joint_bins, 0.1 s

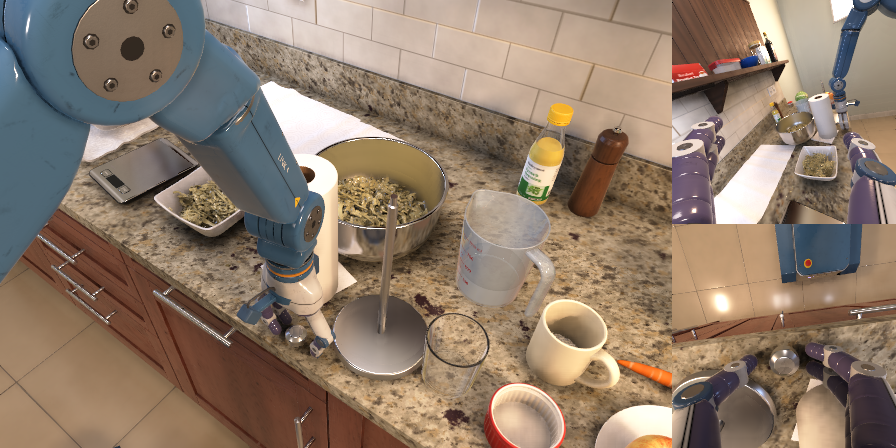R joints 136 12 111 -21 -25 -75, 492 -275 20, -1 0 -100, 8 100 0, 53, tips 0 -38 146, 12 31 147, -12 32 147. L joints 169 67 106 29 -52 -44, 545 254 344, 40 -92 -6, -85 -34 -40, 126, tips 0 75 145, 12 -74 147, -12 -74 147. Torso joints 780. Camera 197 -564 633, 58 43 -69, 59 -81 -1

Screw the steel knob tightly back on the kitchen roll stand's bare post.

128 128 128 128 128 128 95 128 133 127 128 125 127 128 125 127 127 127 128 129 128 127 255 128 128 128 128 128 128 128 128 128 128
